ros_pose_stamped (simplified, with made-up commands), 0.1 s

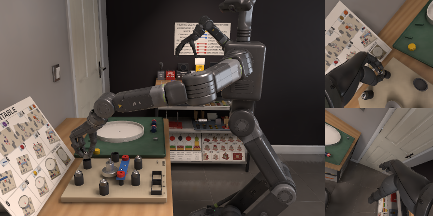R 306 -329 353, 0 0 -100, 100 0 0, 96, tips 15 -12 123, 21 106 124, 4 106 125, -13 107 122, -28 104 102. L 524 542 82, 0 0 -100, -100 9 0, 13, tips 14 -32 124, 24 -60 126, 5 -60 125, -10 -43 56, -21 -42 51. Base. Camera 40 1368 524, 23 -93 -28, -97 -24 1
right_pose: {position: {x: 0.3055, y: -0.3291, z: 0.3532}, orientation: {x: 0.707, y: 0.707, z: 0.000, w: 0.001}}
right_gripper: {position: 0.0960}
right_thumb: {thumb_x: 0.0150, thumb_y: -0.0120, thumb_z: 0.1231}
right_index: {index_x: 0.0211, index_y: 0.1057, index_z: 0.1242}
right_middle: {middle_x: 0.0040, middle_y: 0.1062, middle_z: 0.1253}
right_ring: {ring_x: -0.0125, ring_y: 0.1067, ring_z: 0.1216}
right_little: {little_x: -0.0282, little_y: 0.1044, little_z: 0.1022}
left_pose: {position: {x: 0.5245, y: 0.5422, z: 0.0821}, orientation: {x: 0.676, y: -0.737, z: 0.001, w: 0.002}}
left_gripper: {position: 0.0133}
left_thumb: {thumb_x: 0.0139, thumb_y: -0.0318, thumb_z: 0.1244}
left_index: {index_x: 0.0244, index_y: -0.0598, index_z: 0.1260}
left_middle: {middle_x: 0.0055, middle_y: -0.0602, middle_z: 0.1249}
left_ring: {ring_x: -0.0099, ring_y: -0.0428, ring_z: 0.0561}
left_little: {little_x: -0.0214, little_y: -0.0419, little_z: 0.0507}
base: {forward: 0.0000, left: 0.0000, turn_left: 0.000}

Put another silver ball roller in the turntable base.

right_pose: {position: {x: 0.3053, y: -0.3289, z: 0.3533}, orientation: {x: 0.707, y: 0.707, z: 0.001, w: 0.000}}
left_pose: {position: {x: 0.5246, y: 0.5422, z: 0.0795}, orientation: {x: 0.676, y: -0.737, z: 0.001, w: 0.002}}
left_gripper: {position: 0.0000}
left_thumb: {thumb_x: 0.0169, thumb_y: -0.0479, thumb_z: 0.1194}
left_index: {index_x: 0.0222, index_y: -0.0497, index_z: 0.1227}
left_middle: {middle_x: 0.0054, middle_y: -0.0544, middle_z: 0.1226}
left_ring: {ring_x: -0.0100, ring_y: -0.0428, ring_z: 0.0560}
left_little: {little_x: -0.0211, little_y: -0.0416, little_z: 0.0509}
